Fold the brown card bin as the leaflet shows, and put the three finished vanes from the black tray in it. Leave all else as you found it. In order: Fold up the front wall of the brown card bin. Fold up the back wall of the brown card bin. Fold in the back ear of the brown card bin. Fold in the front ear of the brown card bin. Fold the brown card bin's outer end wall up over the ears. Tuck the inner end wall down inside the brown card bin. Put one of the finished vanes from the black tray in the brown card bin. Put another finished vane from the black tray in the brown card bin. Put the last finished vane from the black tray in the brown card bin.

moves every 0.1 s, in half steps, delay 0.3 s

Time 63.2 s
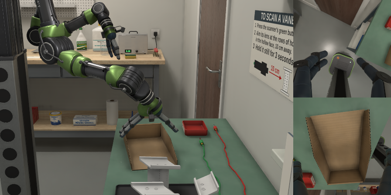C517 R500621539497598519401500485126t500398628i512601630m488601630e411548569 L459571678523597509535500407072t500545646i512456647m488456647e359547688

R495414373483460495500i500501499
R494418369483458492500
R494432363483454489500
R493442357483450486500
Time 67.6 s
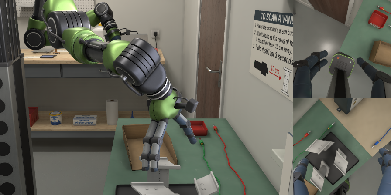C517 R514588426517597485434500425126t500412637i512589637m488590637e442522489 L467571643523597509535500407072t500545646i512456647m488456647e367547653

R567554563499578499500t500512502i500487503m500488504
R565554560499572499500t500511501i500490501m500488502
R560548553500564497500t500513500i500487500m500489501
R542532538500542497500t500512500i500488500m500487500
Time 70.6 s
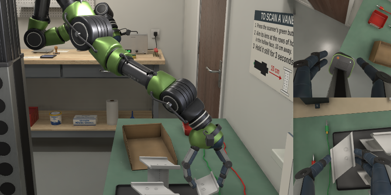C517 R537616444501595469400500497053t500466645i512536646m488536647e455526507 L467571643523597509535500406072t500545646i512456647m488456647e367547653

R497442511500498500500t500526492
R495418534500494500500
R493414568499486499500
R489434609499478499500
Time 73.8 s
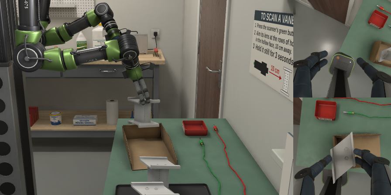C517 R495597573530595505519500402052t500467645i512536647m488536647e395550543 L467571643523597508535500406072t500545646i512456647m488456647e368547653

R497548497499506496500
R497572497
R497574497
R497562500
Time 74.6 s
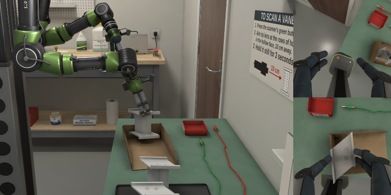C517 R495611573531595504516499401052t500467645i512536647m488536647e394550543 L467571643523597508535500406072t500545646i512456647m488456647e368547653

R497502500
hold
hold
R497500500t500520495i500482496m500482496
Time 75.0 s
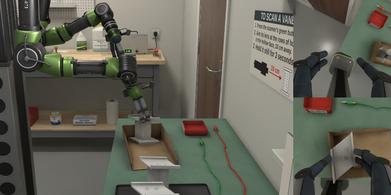C517 R495616573532595504517499401052t500467645i512536647m488536647e395550543 L467571643523597508535500406072t500545646i512456647m488456647e367547653

Rt500507499i500494499m500494499
Rt500499500i500501500m500501500
Rt500498500i500502500m500502500
Rt500497500i500503500m500503500
Rt500496500i500504500m500504500
Rt500491500i500506500m500506500
Rt500493500i500504500m500503500
Ri500502500
hold
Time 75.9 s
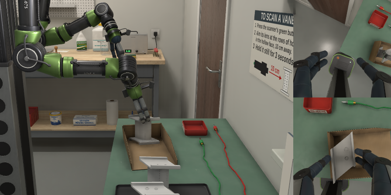C517 R495616573532595504516499401059t500463645i512540647m488540647e395550543 L467571643523597508535500406072t500545646i512456647m488456647e368547653

R499496499
R499476499
R497454500
R497436500
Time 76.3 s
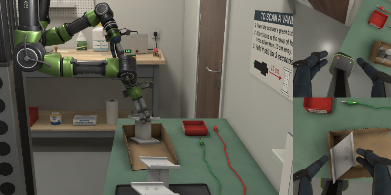C517 R495616573532595504516499401069t500456645i512543647m488543647e395550543 L467571643523597508535500406072t500545646i512456647m488456647e368547653

R497436494499496499500
R502452466497472489500
R505474435494444477500
R507492412490424468500
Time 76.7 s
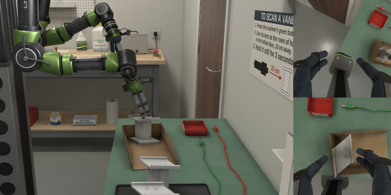C517 R495609573532595504517499401069t500456645i512543647m488543647e394550543 L467571643523597508535500406072t500545646i512456647m488456647e368547653

R507498407485420463500
R507500407477424458500
R506500411465428455500
R504500412457430458500
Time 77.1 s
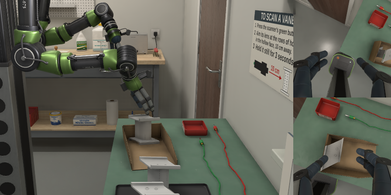C517 R496605562542590512545491411069t500456645i512543647m488543647e394550544 L467571643523597508535500406072t500545646i512456647m488456647e368547653

R504498412451432467500
R508498408445432482500
R511498405438434495500
R513498404432434504500
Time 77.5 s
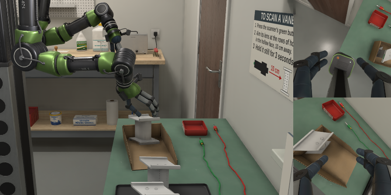C517 R498604547557580518572462441069t500456645i512543647m488543647e394550546 L467571643523597508535500406072t500545646i512456647m488456647e368547653

R514496402429436510500
R513496404429436512500
R513496404431436514500
R513494404440432522500
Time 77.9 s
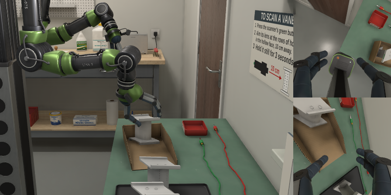C517 R499604531555583512584446489069t500456645i512543647m488543647e399550545 L467571643523597508535500406072t500545646i512456647m488456647e368547653

R513494404448430533500
R515496404458428543500
R515500404468426547500
R517502405480422550500
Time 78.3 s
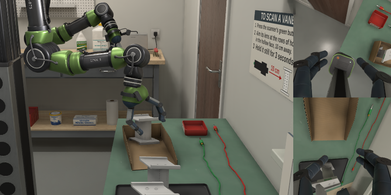C517 R501604514544590499582460540069t500456645i512543647m488543647e406550543 L467571643523597508535500406072t500545646i512456647m488456647e368547653

R515504406488422550500
R514504405492422545500
R513506404496424535500
R513508398496424521500
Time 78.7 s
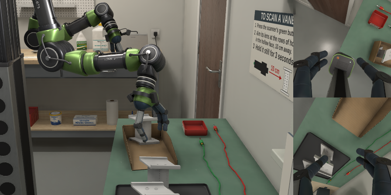C517 R504604498519598498562489578069t500456645i512543647m488543647e419549539 L467571643523597508535500406072t500545646i512456647m488456647e368547653

R511508399497428509500
R507504426496448501500
hold
R501500490497490497500
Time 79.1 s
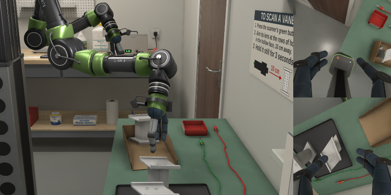C517 R505606484501600501528499596069t500456645i512543647m488543647e430546533 L467571643523597508535500406072t500545646i512456647m488456647e367547653

R499500501
hold
R499502501
R500520494500496500500
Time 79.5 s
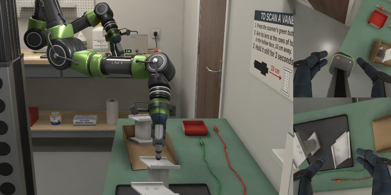C517 R507606474500600500506500600069t500456645i512543647m488543647e430546530 L467571643523597509535500406072t500545646i512456647m488456647e367547653

R503540489500492500500
R501552490
R500550494501496499500
R499532499
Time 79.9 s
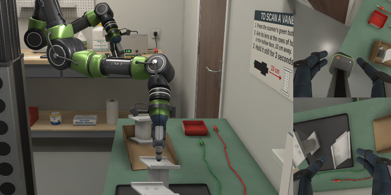C517 R507608474500600500505500600069t500456645i512543647m488543647e430546531 L467571643523597508535500406072t500545646i512456647m488456647e367547653

hold
hold
hold
Rt500505501i500496500m500496500
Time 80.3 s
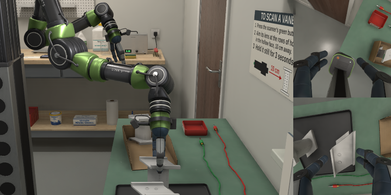C517 R507616473500600500502500600069t500456645i512543647m488543647e431545529 L467571643523597509535500406072t500545646i512456647m488456647e367547653

Rt500513501i500488500m500488500
Ri500488500m500488500
Rt500512500i500493500m500488500
Rt500505498i500496499m500497499
Rt500515496i500488498m500489498
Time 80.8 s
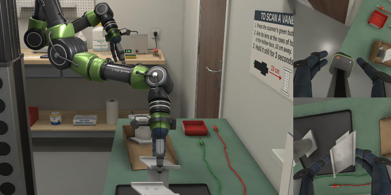C517 R507616473501600500502500600060t500461646i512539647m488539647e431545529 L467571643523597509535500406072t500545646i512456647m488456647e367547653

Rt500525492i500480495m500480495
Rt500527491i500477495m500477495
R499494501t500527491i500476494m500476494
R499476501
R497454506
R495432531499498499500
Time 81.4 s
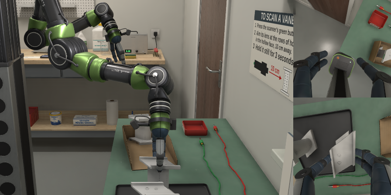C517 R507616473501600501502499600052t500467645i512536647m488536647e431545529 L467571643523597509535500406072t500545646i512456647m488456647e367547653

R490420565500494500500
R485428605500492500500
R482440630499492501500
R482454645500492500500
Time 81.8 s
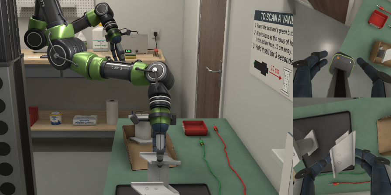C517 R507613473501600501502499600052t500467645i512536647m488536647e430546530 L467571643523597509535500406072t500545646i512456647m488456647e367547653

R483460647500492500500
R482468645501490501500
R482476642501490501500
R481484637501490501500
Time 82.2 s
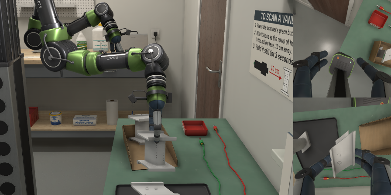C517 R505601493501600499497501600052t500467645i512536647m488536647e422548538 L467571643523597509535500407072t500545646i512456647m488456647e367547653

R482490636503490500500
R482494633503490500500
R484498632501490499500
R485500630500490500500
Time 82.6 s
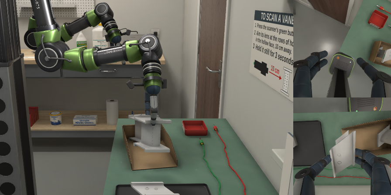C517 R502597517500600499492501600052t500467645i512536647m488536647e415550543 L467571643523597509535500406072t500545646i512456647m488456647e367547653

R485500625500490500500
R489498589
hold
hold
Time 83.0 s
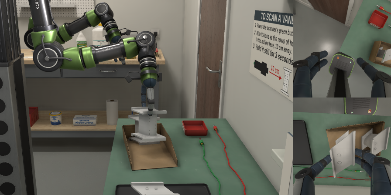C517 R500597539501600499486501599052t500467645i512536647m488536647e411550545 L467571643523597509535500406072t500545646i512456647m488456647e367547653

R499496501
hold
hold
hold
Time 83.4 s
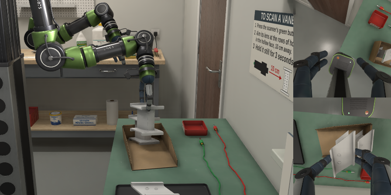C517 R498597551500600499483501599052t500467645i512536647m488536647e412550546 L467571643523597508535500406072t500545646i512456647m488456647e367547653

R499522499
R500548497500498500500
R499572496
R500574497
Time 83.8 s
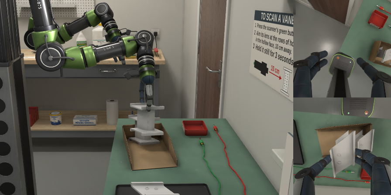C517 R498597551500600500483500599052t500467645i512536647m488536647e412550546 L467571643523597508535500406072t500545646i512456647m488456647e367547653

R499564499
R499548499
R497532500
R497522500
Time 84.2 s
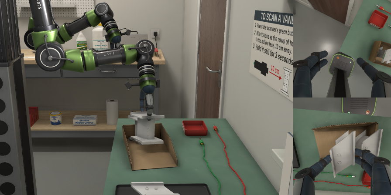C517 R499608550500600500482500598052t500467645i512536647m488536647e412550546 L467571643523597508535500406072t500545646i512456647m488456647e367547653

hold
R499502501
hold
hold
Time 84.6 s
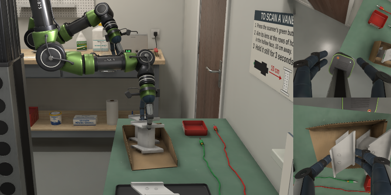C517 R499616550500600500482500598052t500467645i512536647m488536647e412550546 L467571643523597508535500406072t500545646i512456647m488456647e367547653

R497500500t500520494i500482496m500482496
Rt500507499i500494499m500494499
Rt500499500i500501500m500501500
Rt500498500i500502500m500502500
Rt500498500i500503500m500503500
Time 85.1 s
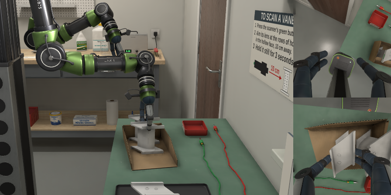C517 R499616550500600500482500598052t500467645i512536647m488536647e412550546 L467571643523597508535500406072t500545646i512456647m488456647e367547653

R500500500t500497500i500504500m500504500
Rt500491500i500506500m500506500
Ri500504500m500504500
Rt500495500i500502500
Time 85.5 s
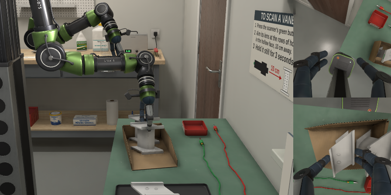C517 R499617550500600500482500598058t500463645i512539646m488538647e412550546 L467571643523597508535500406072t500545646i512456647m488456647e368547653

hold
R497496500
R497476500
R497454500
R497436500
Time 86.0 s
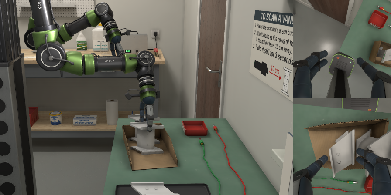C517 R499617550500600500482500598070t500456645i512543647m488542647e412550546 L467571643523597508535500406072t500545646i512456647m488456647e367547653

R497434492
R499452446500502500500 L497498500
R503474394500506500500
R503490350500508500500
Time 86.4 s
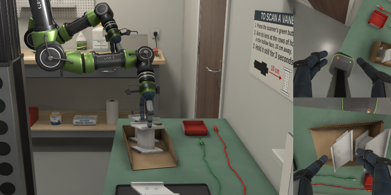C517 R499612550500600500482500598070t500456645i512543647m488543647e412550546 L467571643523597508535500406072t500545646i512456647m488456647e367547653

R504496337500508500500
R503496333500508500500
R503496336
R502496334497508500500
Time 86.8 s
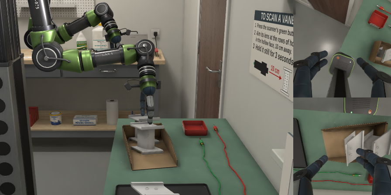C517 R499605537500600500485500599070t500456645i512543647m488543647e410550545 L467571643523597508535500406072t500545646i512456647m488456647e367547653

R503496336497508500500
R503496336497508500500
R504496334497506500500
R503498339499506499500
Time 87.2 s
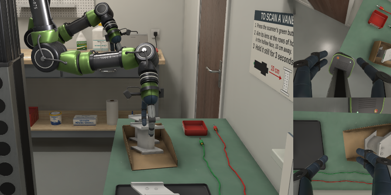C517 R500604508500600501488499599070t500456645i512543647m488543647e413550542 L467571643523597508535500406072t500545646i512456647m488456647e368547653

R505500346499506499500
R503502359499506499500
R504504370497506500500
R502506377497506500500
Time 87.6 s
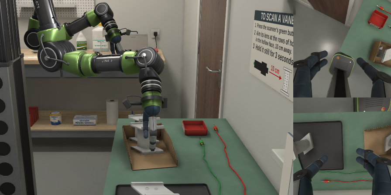C517 R501604481500600501493499600070t500456645i512543647m488543647e422548535 L467571643523597508535500406072t500545646i512456647m488456647e367547653

R502508383
R502508383499506499500
R503508391
R500504422
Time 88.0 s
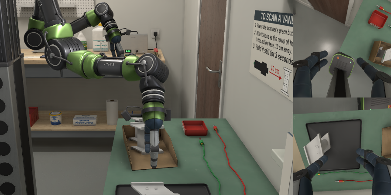C517 R502605457500600501496499600070t500456645i512543647m488543647e431544524 L467571643523597508535500406072t500545646i512456647m488456647e367547653

hold
hold
hold
R497496503
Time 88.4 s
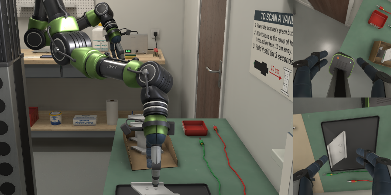C517 R503607440500600501499499600070t500456645i512543647m488543647e438538513 L467571643523597508535500406072t500545646i512456647m488456647e367547653

hold
hold
R497520497
R497540494
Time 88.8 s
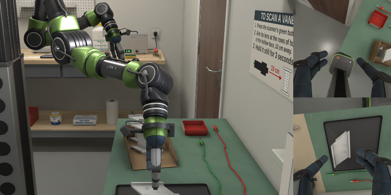C517 R503607437500600501499499600070t500456645i512543647m488543647e438538512 L467571643523597508535500406072t500545646i512456647m488456647e367547653

R496552496
R497546497
R499530501
hold
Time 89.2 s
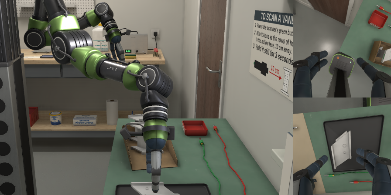C517 R502610437500600501499499600070t500456645i512543647m488543647e439537511 L467571643523597509535500406072t500545646i512456647m488456647e367547653

hold
R497498503
hold
hold
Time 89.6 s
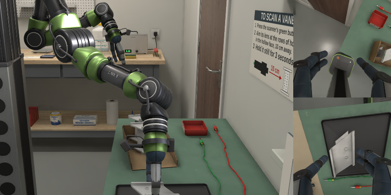C517 R503616436500600501499499600070t500456645i512543647m488543647e441536510 L467571643523597509535500406072t500545646i512456647m488456647e367547653

hold
Rt500509500i500492500m500492500
Rt500512500i500488500m500488500
Rt500512500i500488500m500488500
Rt500512500
Rt500509499i500493499m500493499
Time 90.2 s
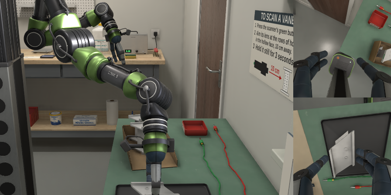C517 R502616436500600501499499600062t500460645i512539647m488539647e441536510 L467571643523597509535500406072t500545646i512456647m488456647e367547653

Rt500519495i500485497m500485497
Rt500527490i500478494m500478494
Rt500527491
R497486503t500528491i500477494m500476494
R496464501
R496442518499498499500
R499424550
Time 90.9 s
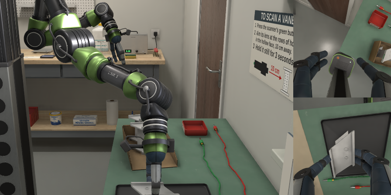C517 R502616436500600501499499600052t500466645i512535647m488535647e441536510 L467571643523597509535500406072t500545646i512456647m488456647e367547653

R499424591499496499500
R499436624500494500500
R498450646500492500500
R498460654501492501500
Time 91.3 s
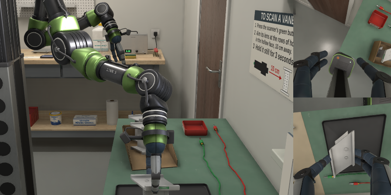C517 R502610439501600500498500600052t500466645i512535647m488535647e438539513 L467571643523597509535500406072t500545646i512456647m488456647e367547653

R497464653501494501500
R498468649501494501500
R498476646500494500500
R498482643500492500500
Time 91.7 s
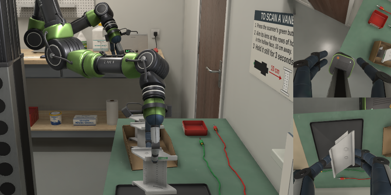C517 R502601461501600500495501600052t500466645i512535647m488535647e429545527 L467571643523597509535500407072t500545646i512456647m488456647e367547653

R498488640501492499500
R498494637503492500500
R499498636503492500500
R499498636501492501500
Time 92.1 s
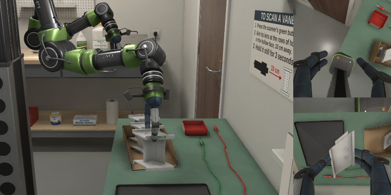C517 R502597486500600499491501600052t500466645i512535647m488535647e420549537 L467571643523597509535500407072t500545646i512456647m488456647e367547653

R501498634501492501500
R498498634501492501500
R499498610501494499500
R497498569
